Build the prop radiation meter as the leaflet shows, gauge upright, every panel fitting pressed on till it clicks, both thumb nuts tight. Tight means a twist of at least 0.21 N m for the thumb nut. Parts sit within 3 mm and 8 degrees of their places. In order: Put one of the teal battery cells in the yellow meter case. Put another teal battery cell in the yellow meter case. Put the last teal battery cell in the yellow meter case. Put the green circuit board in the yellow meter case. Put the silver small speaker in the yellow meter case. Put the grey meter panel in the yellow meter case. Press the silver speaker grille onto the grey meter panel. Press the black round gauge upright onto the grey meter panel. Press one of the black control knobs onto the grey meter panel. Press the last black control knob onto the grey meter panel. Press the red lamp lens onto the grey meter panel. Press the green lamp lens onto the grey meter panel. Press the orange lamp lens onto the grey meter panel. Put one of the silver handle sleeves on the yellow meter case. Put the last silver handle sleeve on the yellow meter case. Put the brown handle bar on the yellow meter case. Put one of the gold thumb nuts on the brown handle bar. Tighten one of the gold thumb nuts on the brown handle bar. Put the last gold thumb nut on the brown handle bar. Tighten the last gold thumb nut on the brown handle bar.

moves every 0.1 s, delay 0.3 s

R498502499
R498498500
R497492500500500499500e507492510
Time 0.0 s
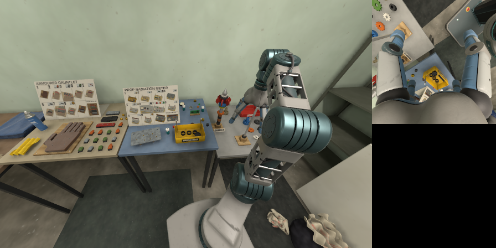C543 R576600366500600500403500475160t500407658i593500658m500593658r407500658e553551296

R498485500e507484509
R498484500e507481509
R498490500e508488510
R497497500
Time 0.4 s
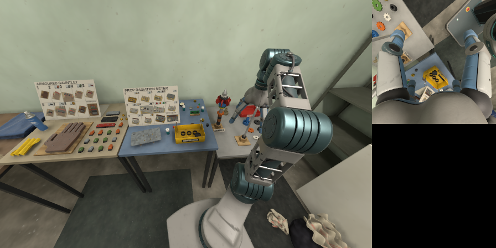C543 R575599366500600501403500475160t500407658i593500658m500593658r407500658e553553296

hold
hold
hold
hold
B502500505
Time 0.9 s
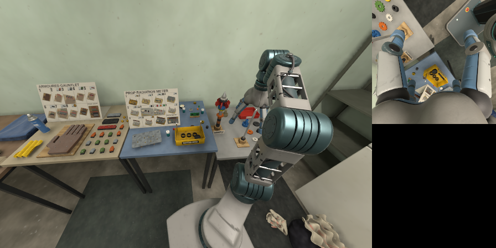C543 R575600366500600501403500475160t500407658i593500658m500593658r407500658e553551296

B506500513
B511500524
B516500534
R496501501 B521501544
B525501552
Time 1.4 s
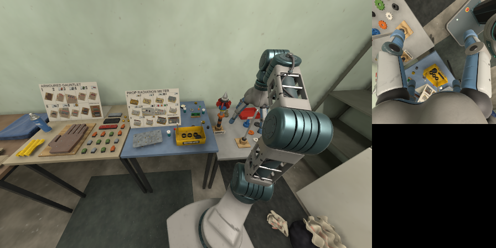C543 R575599366500600501403500475160t500407658i593500658m500593658r407500658e552551296

B528501558
B531502564
B534502571
R496501501 B536502574
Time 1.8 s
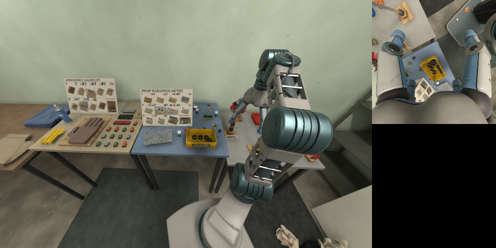C543 R575599366500600501403500475160t500407658i593500658m500593658r407500658e552551296

B537503576
B538503580
B539503582
B539503577
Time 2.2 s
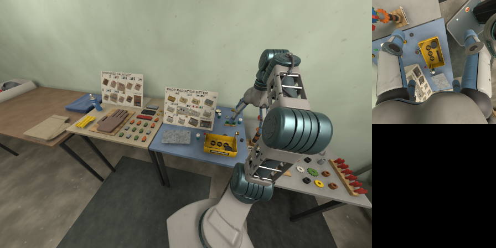C543 R575600366500600501403500475160t500407658i593500658m500593658r407500658e553552296

B537503575
B534503570
B531502564
B529502557
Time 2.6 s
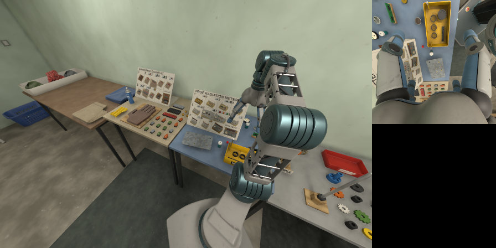C543 R574600370499600500403499474160t500407658i593500658m500593658r407500658e551552303

B526502551
B522502547
R498502503499503500500 B518502535
B513501523
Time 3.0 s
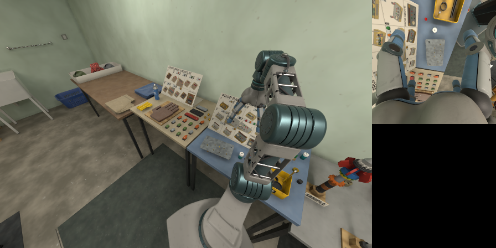C543 R574600370500600501404500473160t500407658i593500658m500593658r407500658e552552304

R500501500 B507501513
R501501499
B501501498
R502501500500499499500 B502501489
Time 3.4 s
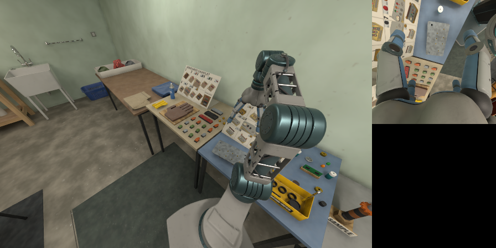C543 R574600370499600500403499474160t500407658i593500658m500593658r407500658e553552304

B504501479
B505501469
B507501461
B509501453
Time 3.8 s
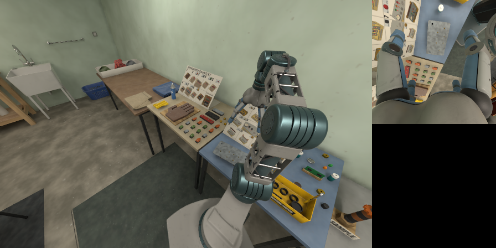C543 R575600370499600501403499475160t500407658i593500658m500593658r407500658e553552304

R500502502 B510500445
R499502502500504500500 B511500437
R498501501 B513500431
B514500426
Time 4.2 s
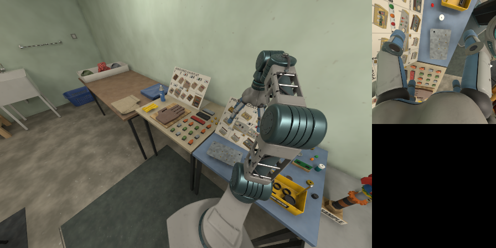C543 R574600370499600501404500472160t500407658i593500658m500593658r407500658e552552304

R499500502499502499500 B515500421
B515500417
R499501502 B516500414
B516500413
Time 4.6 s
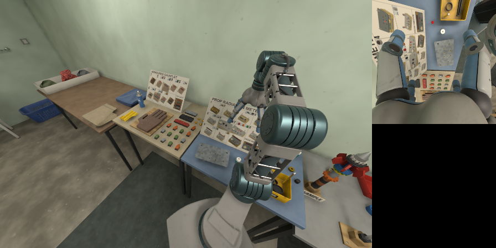C543 R574600370499600501403499474160t500407658i593500658m500593658r407500658e552552304

B516500412
B516500412
B516500414
B516500417
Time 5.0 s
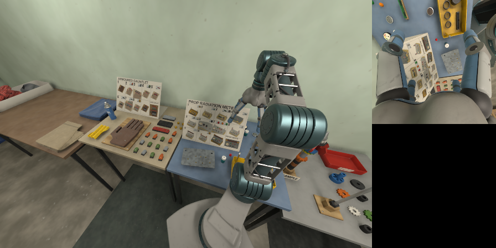C543 R575600370499600501403499475160t500407658i593500658m500593658r407500658e552552304

B515500421
B514500425
R507501497500499500500 B513500428
R523502493501500501500 B511500436
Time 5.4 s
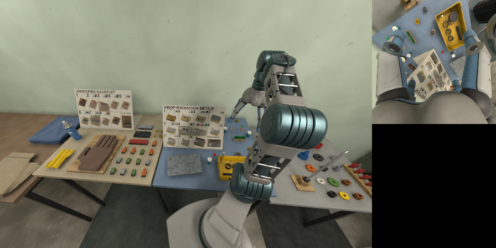C543 R575600370499600501403499475160t500407658i593500658m500593658r407500658e552552304

B510500446
R491500500500499499500 B509501456
B507501465
R503505501 B505501473
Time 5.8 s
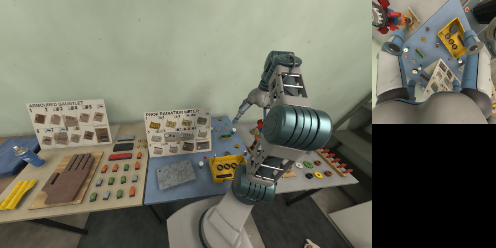C543 R582600367499600500403499476160t500407658i593500658m500593658r407500658e560552300

B504501483
R495504501
R498505501
hold
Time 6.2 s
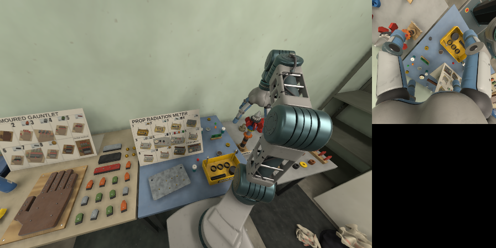C543 R582599367500600500403500476160t500407658i593500658m500593658r407500658e561552300

hold
hold
hold
hold
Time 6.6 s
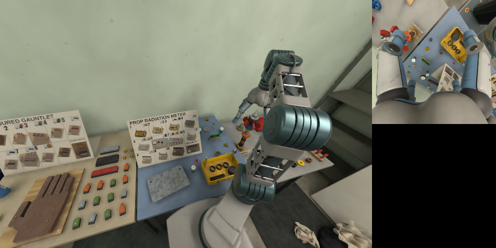C543 R582599368500600500403500475160t500407658i593500658m500593658r407500658e561552300

R496508504500502500500t500506500i494500500m500494500r506500500 B500500500
R491516509500504500500t500512500i488500500m500488500r512500500
R486526515500507500500t500511500i489500500m500489500r511500500
R484533519500509500500t500511499i489500499m500489499r511500499
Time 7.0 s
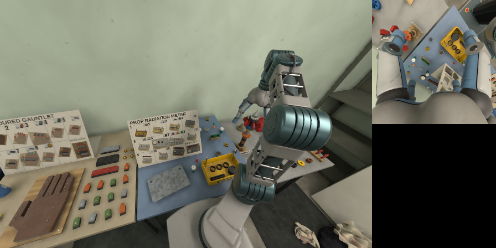C543 R582599368500600500403500475160t500407658i593500658m500593658r407500658e562552300

R482540525500511500500t500511500i489500500m500489500r511500500
R480545530500512500500t500511500i489500500m500489500r511500500
R480547532500514500500t500512500i488500500m500488500r512500500
R482547533501514500500t500512500i489500500m500489500r511500500
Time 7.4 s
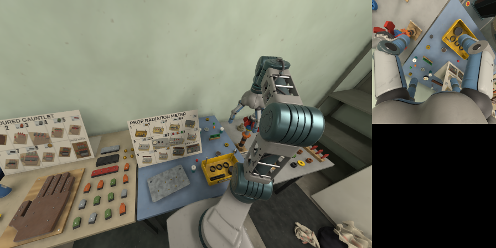C543 R577606373500600500401500485142t500420658i581500658m500581658r419500658e560552304

R485547535501514500500t500512500i489500500m500489500r511500500
R488546537501514500500t500512500i489500500m500489500r511500500
R491545539501513500500t500512500i489500500m500489500r511500500
R496544539501511500500t500512500i488500500m500488500r512500500
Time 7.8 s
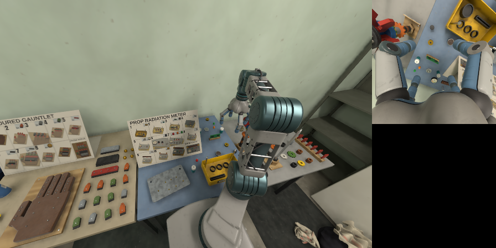C543 R569624386500600499400500504113t500435658i567500658m500567658r433500658e558553316

R502543540501508500500t500512500i488500500m500488500r512500500
R507541539501505500500t500512500i488500500m500488500r512500500
R509537535t500513500i487500500m500487500r513500500
R510532529t500512500i487500500m500487500r513500500
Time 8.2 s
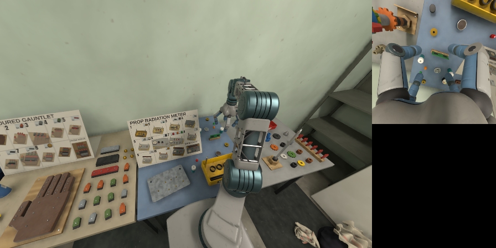C543 R565641402500600499403500523085t500451658i554500658m500554658r446500658e556559334

R509525521502500499500t500506500i487500500m500487500r513500500
R506519515i497500499m500497499r503500499
R503511508t500508497i489500496m500489496r511500496
Rt500502500i496500500m500496500r504500500
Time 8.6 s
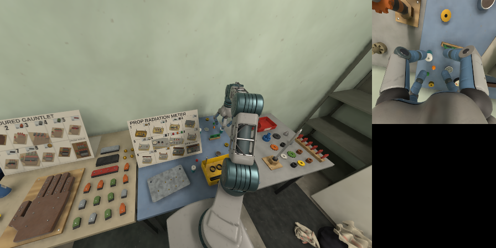C543 R568655417499600499404500527054t500466658i539500658m500539658r461500658e558570349

R501505500t500505499i491500498m500491498r509500498
Rt500508497i485500495m500485495r515500495
Rt500498501i502500501m500502501r498500501
hold
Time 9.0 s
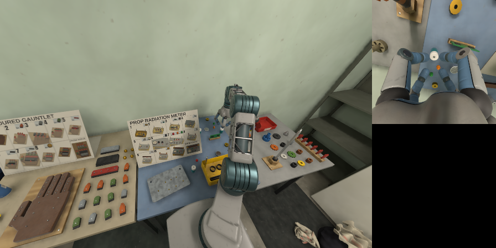C543 R570658421500600500404500527037t500473656i529500656m500529656r471500656e558574353

hold
hold
hold
R500506500
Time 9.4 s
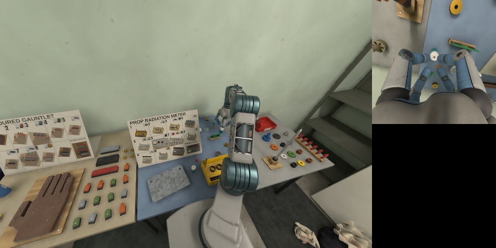C543 R570658421500600500404500527034t500473657i526500656m500526656r474500656e558574352

R500508500
R500509500
hold
hold
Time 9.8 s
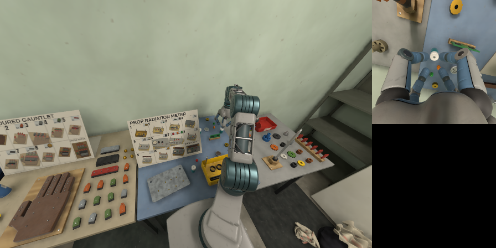C543 R570659421500600500404500527040t500471658i529500657m500530657r470500657e558574352

R500505500
R500510499
R499515498
R499519498
R500521499
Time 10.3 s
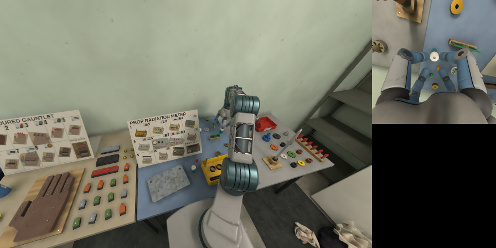C543 R570660421500600500404500527040t500471658i530500657m500530657r470500657e558574353

R500521499
R500519499
R499516500
R500513500
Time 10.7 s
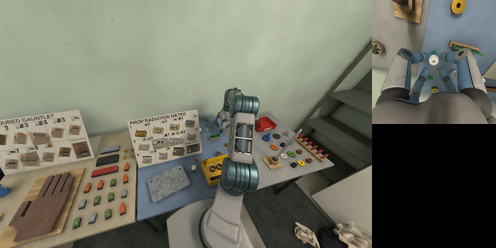C543 R570665420500600500404500527040t500471658i530500657m500530657r470500657e558575354

R500510500
hold
hold
hold
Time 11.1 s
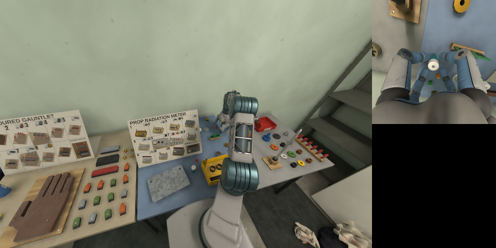C543 R570670420500600500404500527040t500471658i530500657m500530657r470500657e559577355

Rt500506500i495500500m500495500r505500500
hold
Rt500506500i495500500m500495500r505500500
Rt500506500i495500500m500495500r505500500
Rt500506500i495500500m500495500r505500500
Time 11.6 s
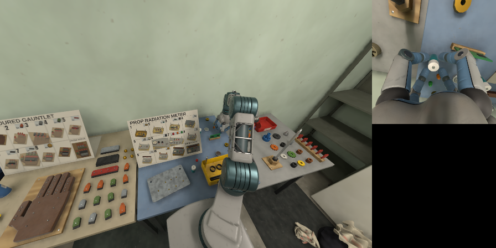C543 R570671420500600500404500527035t500474658i528500657m500528657r472500657e559577355

Rt500506499i495500500m500495500r505500500
Rt500501499i495500500m500500499r505500500
Rt500502499i499500499m500498499r501500499
Rt500510496i489500494m500487494r512500494
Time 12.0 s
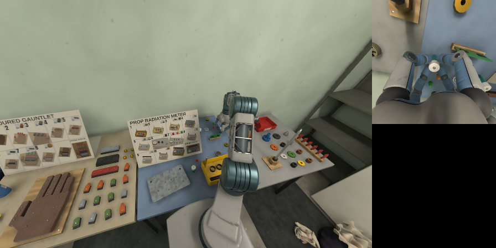C543 R570670420500600500404500527023t500480658i522500657m500523658r478500658e559577355

Rt500517492i478500488m500476488r522500488
Rt500521488i471500482m500469482r529500482
Ri472500483
Rt500519489i473500484
hold
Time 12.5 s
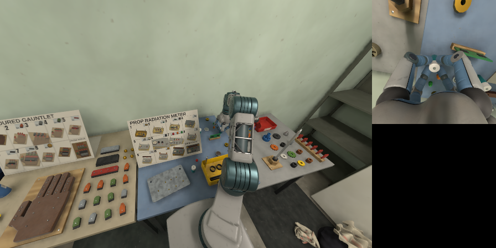C543 R570671420500600500404500527020t500482657i519500657m500521657r480500657e559577355

hold
R500496499
R500487498
R497478496500501500500
R493474493
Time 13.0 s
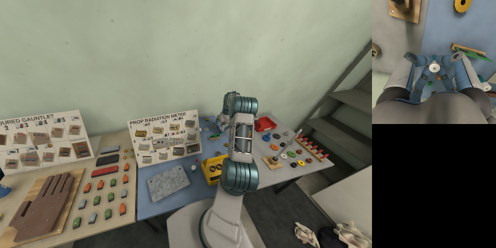C543 R570670420500600500404500527019t500483657i519500657m500521657r481500657e559577355

R486473482500502500500
R481475471500503500500
R479480461499503500500
R480487456499502500500
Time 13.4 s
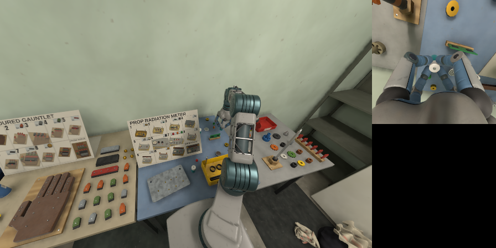C543 R568659418500600501404500528019t500483657i519500657m500521657r481500657e557572351

R482493453499502501500e498478457
R485496451499502501500
R488497449499502501500
R488498449499502500500
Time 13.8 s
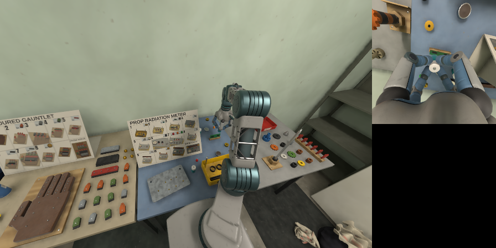C543 R559650401501600501405500532019t500483657i519500656m500521657r481500657e553560336

R490499449499502500500
R493502449
R497505449
R502509450
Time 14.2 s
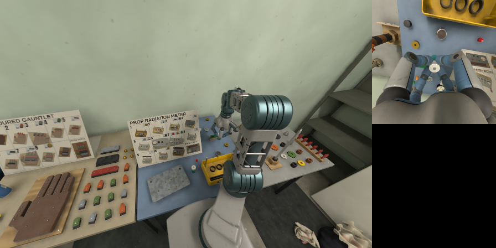C543 R554646380501600501406500535019t500483657i519500656m500521657r481500657e553553316

R507516453
R511523458e516503469
R515527470499501500500t500518490i473501484r528501483e520500484
R517527480i473501484r528501483e518498497
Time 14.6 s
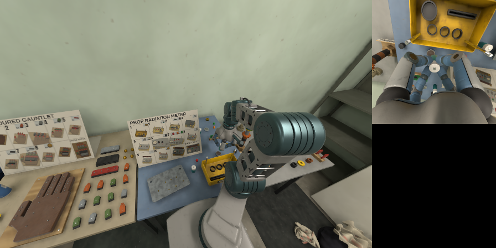C543 R553647359501600501406500535019t500483657i519500656m500521657r481500657e554552296

R513524490i473501484r528501483e512497505
R509519495i474501484r528501483e509498508
R505512498i474502484r528502483e505499505
R502507500i474502484r528502483e502500502
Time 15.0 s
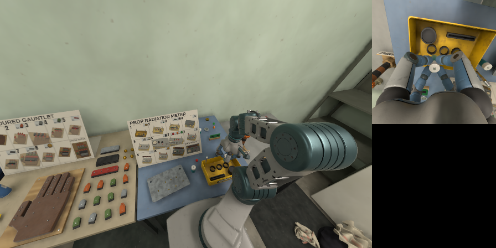C543 R559656347501600501407500536019t500483657i519500656m500521657r480500657e561552287

Ri473502484r528502483e500501500
Ri474502484m499470482r528502483
Ri474502484m499470482r528502483
Ri474502484m499470482r528502483
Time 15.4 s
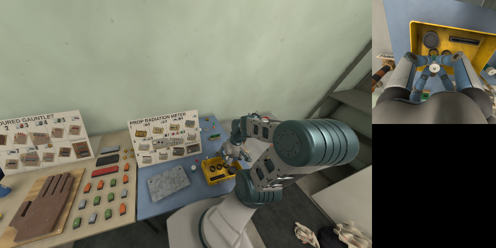C543 R561659347501600500407500536019t500483657i519500656m500521657r481500657e563552289

Ri474502484m499470482r528502483
Ri474502484m499470482r528502483
Ri474502484m499470482r528502483
Ri474502484m499470482r528502483
Ri474502484m499470482r528502483
R500507499i474502484m499470482r528502483
R501512499i474502484m499470482r528502483
R502516499500500501500i474502484m499470482r528502483
R503517499i474502484m499470482r528502483e505500509
R502515499i474503484m499469482r528502483e506500508
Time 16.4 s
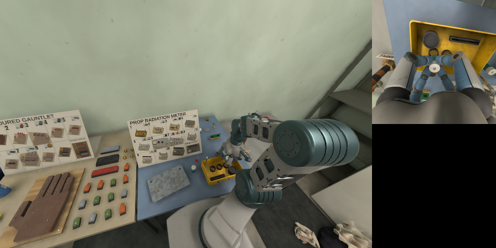C543 R561659347501600501407500536019t500483657i519500656m500521657r481500657e563552289

R501514499i474503484m499469482r528503483e504500507
R500512500t500517491i474503484m499469482r528503483
Ri474503484m499469482r528503483
Ri474503484m499469481r528503482
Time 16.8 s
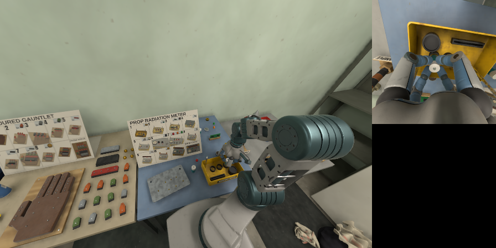C543 R562664346500600500407500536019t500483657i519500656m500521657r481500657e564551293

Ri474503484m499469481r528503482
Ri474503484m499469481r528503482
Ri474503484m499469482r528503483
R500508500i474503484m499469481r528503482
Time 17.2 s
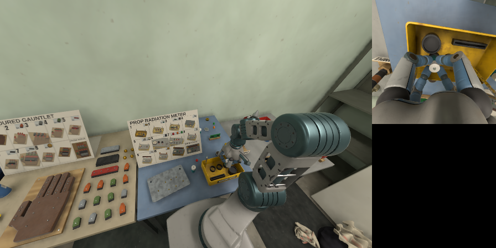C543 R562666346500600500407500536019t500483657i519500656m500521657r481500657e565552295

R500510500i474503484m499469481r528503482
R500511500i474503484m499469481r528503482
R500510500i474503484m499469481r528503482e504501504
Ri474503484m499469481r528503482
Ri474503484m499469481r528503482
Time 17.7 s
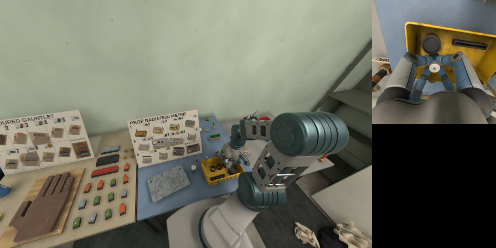C543 R562667346500600500407500536019t500483657i519500656m500521657r481500657e565552296

Ri474503484m499469481r528503482
Ri474503484m499469481r528503482
Ri474503484m499469481r528503482
Rt500509496i486502493m499483492r515502492
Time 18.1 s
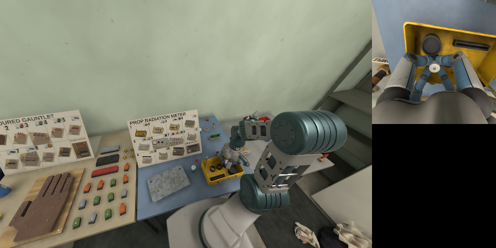C543 R562669346500600501407499536019t500483657i519500656m500521657r481500657e566552297

Rt500500499i500500499m500500501r500500501
R500504500t500498500i502500500m500502500r498500500
R500503500t500496500i504500500m500504500r496500500
R500499499t500491500i508500500m500507499r492500499e505500493
R500491500t500490500i508500500m500507499r492500499e507500487
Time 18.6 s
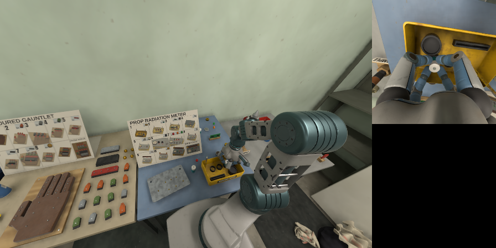C543 R562668346500600501407499536022t500482657i520500657m500523658r479500658e566552297

R500482500t500494500i505500500m500503499r496500500e507499481
R498474501e506499477
R492468501i500500501
R485463502m500499501
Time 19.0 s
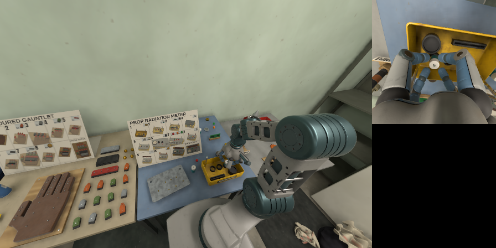C543 R562664346500600501407500536039t500472657i528500657m500530657r472500657e567552294

R474464504500501500500
R464469504499503500500
R456477504499504500500
R451486503499504500500
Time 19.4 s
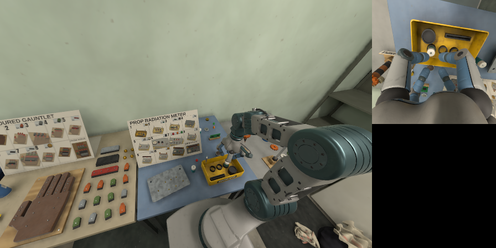C543 R558648347500600501407499536039t500471657i528500658m500529657r472500657e569551284

R448494501499505500500
R447500500500505500500
R447507497500505501500
R448514492499506501500
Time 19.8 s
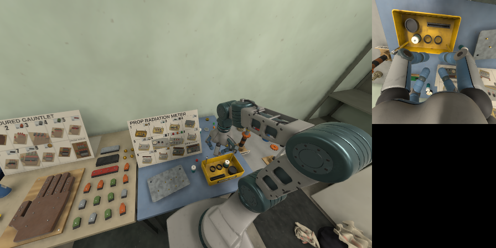C543 R539637348500600501409500542038t500471657i528500658m500529658r472500657e568552284

R459523486499507501500
R476534479500506501500
R490539479500504501500
R495539486500502501500
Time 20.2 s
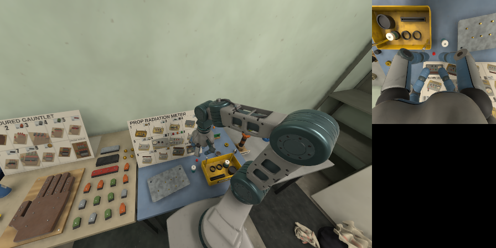C543 R517639346501600500413501550038t500471657i528500658m500529658r472500657e563552293

R494535494
R493527498
R495518499500500500500
R498511500
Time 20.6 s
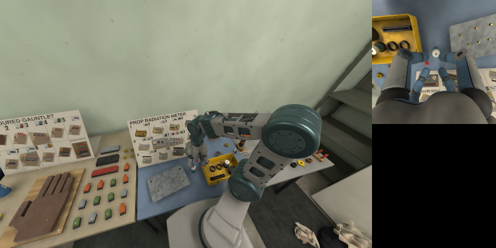C543 R512653339500600500416500554038t500471657i528500658m500529658r472500657e559551298

hold
hold
hold
hold
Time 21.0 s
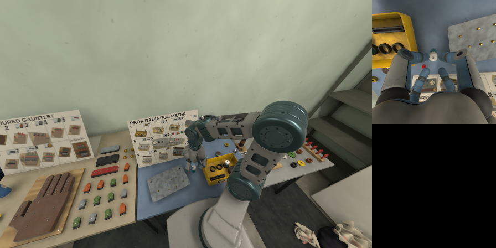C543 R510658339501600500416500554038t500471657i528500658m500529658r472500657e555552301

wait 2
R500510500
R501515500
R501520500
R501522500e492503507
R500522500e493504507
